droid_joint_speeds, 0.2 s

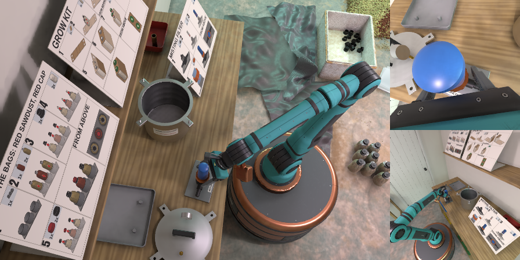R joints -59 -24 129 -16 38 -156, 341 387 78, 45 43 -78, 69 -73 0, 74. Base. Camera 136 876 1546, 20 -40 -89, -87 -49 2

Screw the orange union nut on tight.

[0.01, 0.00, 0.01, 0.02, -0.02, -0.03, 0.58, 0.000, 0.000, 0.00]
